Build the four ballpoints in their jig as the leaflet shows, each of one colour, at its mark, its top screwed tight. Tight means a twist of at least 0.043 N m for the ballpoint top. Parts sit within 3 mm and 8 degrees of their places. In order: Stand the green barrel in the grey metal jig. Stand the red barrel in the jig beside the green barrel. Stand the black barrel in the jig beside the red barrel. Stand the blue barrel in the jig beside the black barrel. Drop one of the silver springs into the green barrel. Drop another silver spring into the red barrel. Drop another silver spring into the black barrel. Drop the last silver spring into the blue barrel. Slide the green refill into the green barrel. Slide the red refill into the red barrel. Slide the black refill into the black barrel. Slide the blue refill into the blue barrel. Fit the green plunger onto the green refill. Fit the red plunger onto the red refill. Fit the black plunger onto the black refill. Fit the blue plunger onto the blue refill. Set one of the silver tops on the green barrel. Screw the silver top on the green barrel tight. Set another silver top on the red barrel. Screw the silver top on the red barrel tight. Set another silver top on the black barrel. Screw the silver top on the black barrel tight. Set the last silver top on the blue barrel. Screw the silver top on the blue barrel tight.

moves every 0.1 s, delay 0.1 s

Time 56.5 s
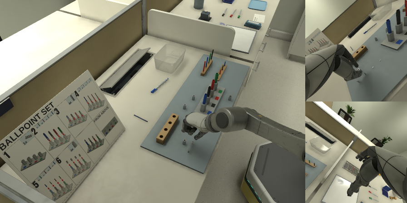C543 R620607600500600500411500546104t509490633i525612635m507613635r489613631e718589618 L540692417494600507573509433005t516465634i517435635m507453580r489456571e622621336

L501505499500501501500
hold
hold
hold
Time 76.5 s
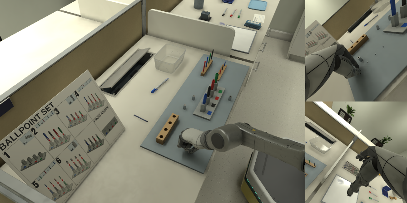C543 R620607600500600500411500546104t509490633i525612635m507613635r489613631e718589618 L536704408493600507573510433000t517459635i518440636m507453580r490456571e624625337

Lm500500498
hold
Lr500500499
hold
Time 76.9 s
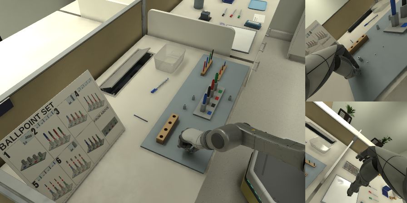C543 R620607600500600500411500546104t509490633i525612635m507613635r489613631e718589618 L536704408493600507573510433000t517460635i517440636m507453579r490456570e624625337

L501498501
hold
hold
hold
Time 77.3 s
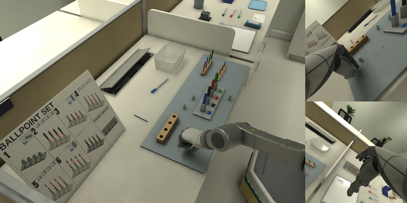C543 R620607600500600500411500546104t509490633i525612635m507613635r489613631e718589618 L536704408493600507573510433000t517460635i517440636m507453579r490456570e624625337

L501491500t500496499i500503499m500500499r500500499
L501481500m500500498r500500498
L502468501t500496499m500500498
L504460505t500496499m500500498r500500498
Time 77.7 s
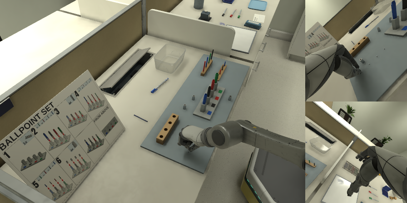C543 R620607600500600500411500546104t509490633i525612635m507613635r489613631e718589618 L536699408492599507573510433000t517459634i517440636m507453577r490456568e623622336

L508457518t500496499i501504499
L513459532
L516466544
L518473549500500499500
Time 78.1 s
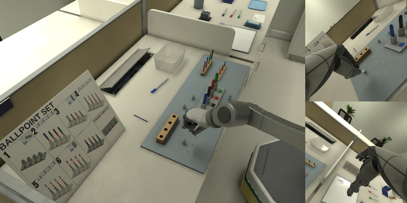C543 R620607600500600500411500546104t509490633i525612635m507613635r489613631e718589618 L540682417492599506573510433000t517459634i518441636m507453576r490456567e623614335

L520479552
L521482553
L521486554
L521488554
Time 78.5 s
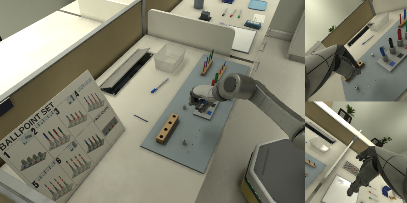C543 R620607600500600500411500546104t509490633i525612635m507613635r489613631e718589618 L548674439493600506574509433000t517459634i518441636m507453576r490456567e617622341

L520492550
L517495543
L513500532
L509503522
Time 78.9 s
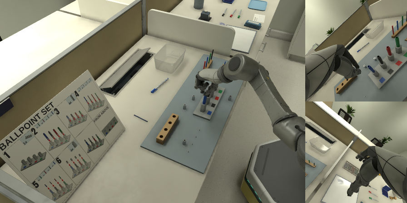C543 R620607600500600500411500546104t509490633i525612635m507613635r489613631e718589618 L555672458493600506574509433000t517459634i518441636m507453576r490456567e608634353

L505503510
L503500503
hold
hold
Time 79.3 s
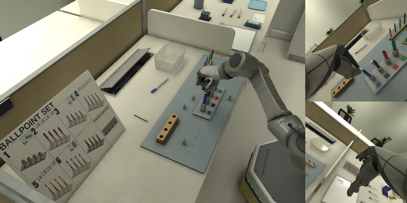C543 R620607600500600500411500546104t509490633i525612635m507613635r489613631e718589618 L556673462493600506574509433000t517459634i518441636m507453576r490456567e606638358

L500500499
hold
L502501501
L506505503
L507507504
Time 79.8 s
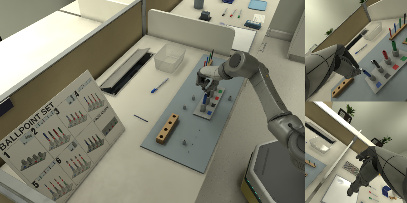C543 R620607600500600500411500546104t509490633i525612635m507613635r489613631e718589618 L556673462493600506574509433000t517459634i518441636m507453576r490456567e606638358

L505507502
L502506500
L501507499
L500506500t500498499i500502499
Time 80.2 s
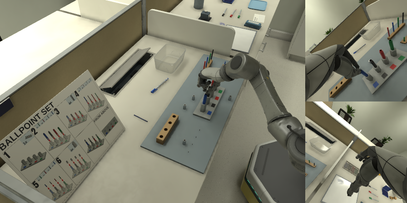C543 R620607600500600500411500546104t509490633i525612635m507613635r489613631e718589618 L558676464493600506574509433000t517459634i518441636m507453576r490456567e607641359

L500504500t500499500i500501500
Lt500501500i500499500
Li500499500
Lt500501500i500499500
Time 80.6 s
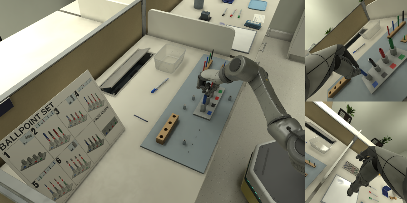C543 R620607600500600500411500546104t509490633i525612635m507613635r489613631e718589618 L558678464493600506574509433000t517459635i518440636m507453576r490456567e608642359

Lt500501500i500498500
Lt499505500i499495500
Lt499504500m500500502r500500502
Lr500500503
